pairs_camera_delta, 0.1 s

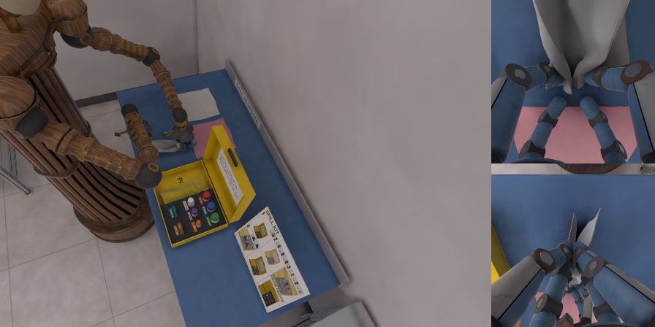R -568 -120 1667, -4 46 89, 37 -82 44, 6, tips 0 -10 183, 9 1 183, 0 15 181, -11 0 184. L -372 -123 1818, -7 47 88, -92 -38 13, 42, tips 0 33 179, 29 1 179, 0 -28 179, -28 0 179. Base. Camera 2392, 11 -49 -86

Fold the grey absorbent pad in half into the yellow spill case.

R: grip=-6 thumb thumb_x=+0 thumb_y=+14 thumb_z=-7 index index_x=-17 index_y=-1 index_z=-9 middle middle_x=+0 middle_y=-15 middle_z=-8 ring ring_x=+18 ring_y=+1 ring_z=-9 | L: position x=+6 y=+3 z=+0 rotation rx=-0.1 ry=+0.3 rz=-0.2 grip=+16 thumb thumb_x=+0 thumb_y=+12 thumb_z=+0 index index_x=+10 index_y=-1 index_z=+0 middle middle_x=+0 middle_y=-9 middle_z=+0 ring ring_x=-9 ring_y=+0 ring_z=+0 | base forward=+0 left=+0 turn_left=+0.0
